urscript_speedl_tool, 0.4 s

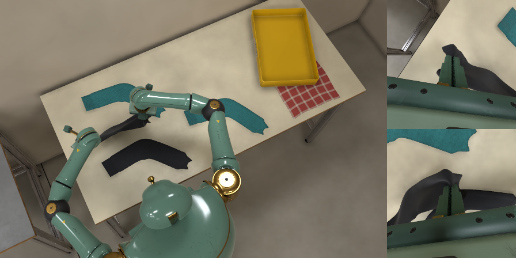R -154 1750 750, 0 100 6, 100 1 -6, 3. L -417 1750 628, -34 90 27, 63 0 77, 3. Base. Camera 2679, 3 93 37, 100 -3 0

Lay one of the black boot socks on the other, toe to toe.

speedl(in_tool([-0.128, 0.195, 0.029, 0.01, -0.36, 0.40]), a=5) # right
rq_move(255) # right
speedl(in_tool([-0.133, 0.067, -0.024, -0.13, -0.56, 0.37]), a=5) # left
rq_move(254) # left
set_base([0.000, 0.000, 0.000])
